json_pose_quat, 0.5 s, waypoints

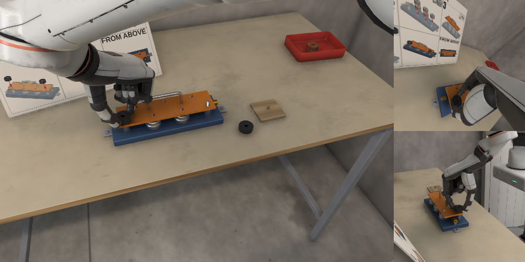R 640 341 75, 0 0 -100, 65 -76 0, 16, tips 21 41 176, 21 92 178, 10 64 89, -14 61 79, -31 59 72. Camera 139 359 507, 65 -25 -72, -36 -93 0
{"arm": {"position": [0.640, 0.341, 0.075], "rotation": [0.001, -0.939, -0.345, -0.003], "gripper": 0.016, "thumb": [0.021, 0.041, 0.176], "index": [0.021, 0.092, 0.178], "middle": [0.010, 0.064, 0.089], "ring": [-0.014, 0.061, 0.079], "little": [-0.031, 0.059, 0.072]}}

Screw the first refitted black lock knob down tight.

{"arm": {"position": [0.640, 0.342, 0.075], "rotation": [0.001, -0.985, -0.172, 0.000], "gripper": 0.001, "thumb": [0.022, 0.049, 0.174], "index": [0.023, 0.082, 0.176], "ring": [-0.014, 0.062, 0.079], "little": [-0.030, 0.059, 0.073]}}
